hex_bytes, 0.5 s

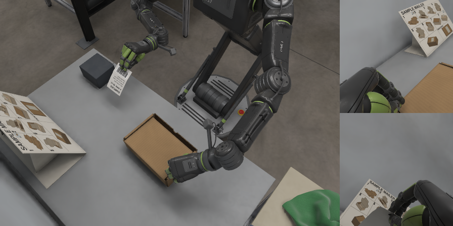R -198 841 736, -60 49 -64, -33 -87 -35, 0, tips 15 43 123, 23 53 125, 7 55 124, -10 42 56, -22 42 51. L -9 872 339, -29 91 30, 92 18 35, 0, tips 13 -48 121, 21 -51 126, 2 -48 124, -13 -51 122, -28 -53 109. Base. Camera 1801, -2 85 53, 100 2 0

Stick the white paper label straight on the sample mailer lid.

C568CE9B77F37DA7F1FFF8008008008008008008008008008008008008008008007F88027FF800800800FFF800800800800800800800800800800800800800800800800800800
